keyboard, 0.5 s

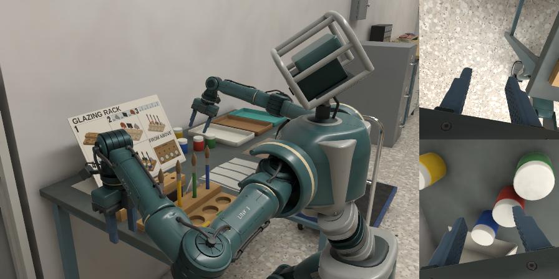R -57 515 1550, -36 93 -3, 89 33 -33, 59. L -198 479 700, 0 100 0, 59 0 81, 44. Base. Camera 614, 0 35 94, 100 1 0

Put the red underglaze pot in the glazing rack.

R> d5 f1 s6 k14 e14 j2
